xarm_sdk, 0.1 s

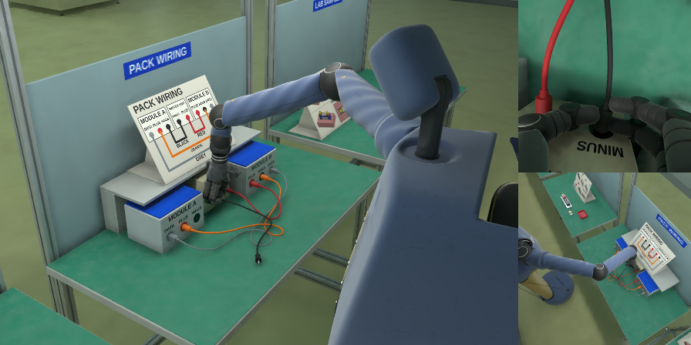R 859 -635 50, 10 -2 -99, 0 100 -2, 10, tips 0 -17 158, 15 14 159, -15 16 160. Base. Camera -50 917 1124, 38 -80 -47, -90 -43 1
arm.set_servo_cartesian([858.8, -634.6, 50.3, -179.1, 6.0, -179.7])
arm.set_gripper_position(55)
arm.move_thumb(0.0, -17.4, 157.9)
arm.move_index(15.2, 14.3, 158.9)
arm.move_middle(-15.2, 15.8, 160.2)
base.move(0.0, 0.0, 0.0)

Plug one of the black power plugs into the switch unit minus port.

arm.set_servo_cartesian([869.1, -635.7, 50.7, -179.1, 6.0, -179.7])
arm.set_gripper_position(0)
arm.move_thumb(0.0, -3.9, 149.7)
arm.move_index(15.2, 3.5, 153.3)
arm.move_middle(-15.2, 3.3, 153.8)
base.move(0.1, 0.0, 0.0)
